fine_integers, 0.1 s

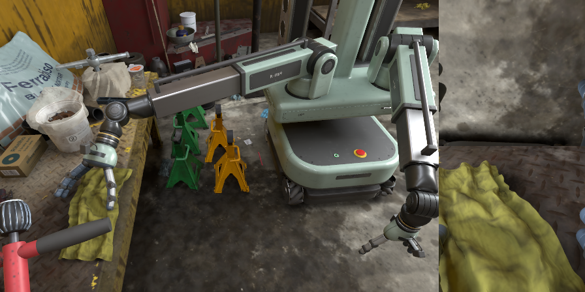R 478 -887 472, 82 -31 -48, -33 -94 6, 126, tips 0 -73 146, 12 73 147, -12 73 146. L 566 -18 196, 0 0 -100, 0 -100 0, 126, tips 0 75 145, 12 -74 147, -12 -74 147. Camera 916 -546 1024, -73 3 -68, 8 100 -4
47807,-88707,47231,25024,-3730,14573,12610,0,-7307,14599,1151,7289,14680,-1152,7289,14643,56627,-1822,19579,-31400,1,-2,12610,0,7515,14544,1152,-7409,14652,-1151,-7409,14652

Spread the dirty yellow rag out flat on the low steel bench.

47895,-88715,50264,25017,-3711,14565,12610,0,-7308,14616,1152,7218,14650,-1152,7352,14635,56629,-1818,19576,-31411,1,-1,12610,0,7516,14544,1151,-7410,14652,-1152,-7409,14652
